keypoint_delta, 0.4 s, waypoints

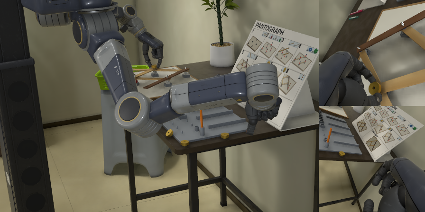R 203 495 1233, -8 95 30, 33 -26 91, 16, tips 18 25 107, 17 68 108, 6 43 74, -10 40 66, -22 39 60. L -57 563 2164, 0 100 0, -93 0 36, 9, tips 15 -30 124, 16 -65 126, 6 -44 69, -10 -41 62, -22 -41 56. Base. Camera 629, -2 33 94, 100 6 0

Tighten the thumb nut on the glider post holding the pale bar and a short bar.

R500500501499502493502500501t500500500i500500500m500500500r500500498l500501499 L500500500509500497491500504t497489497i505512497m500500500l500500499 B500499500
